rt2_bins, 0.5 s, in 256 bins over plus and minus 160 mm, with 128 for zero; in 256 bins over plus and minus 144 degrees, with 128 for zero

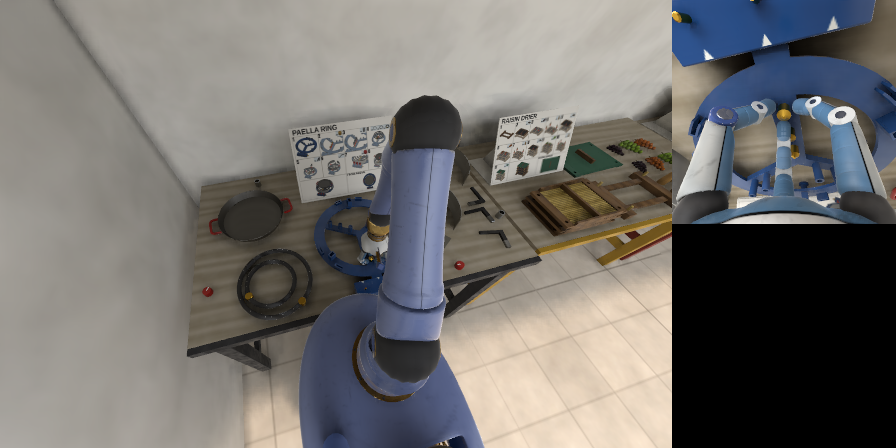R 378 -91 43, 0 0 -100, 66 75 0, 23, tips 0 -20 146, 17 10 146, -17 9 146. Base. Camera 11 133 808, 57 -15 -81, -25 -97 0

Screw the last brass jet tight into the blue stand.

0 128 129 128 128 128 178 224 128 131 128 125 126 128 131 126 128 128 128 128
